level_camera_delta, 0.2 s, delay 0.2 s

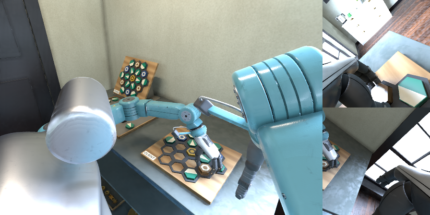R 190 254 222, 0 100 0, 83 0 56, 96, tips 15 -12 123, 21 106 124, 4 106 125. L 185 508 479, 0 100 0, -74 0 67, 39, tips 15 -19 125, 21 -73 125, 4 -74 125. Base. Camera 550, 1 46 89, 100 -3 0

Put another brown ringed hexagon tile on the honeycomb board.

L500505499500500500485t501486498i500509498m500505499 B500500500
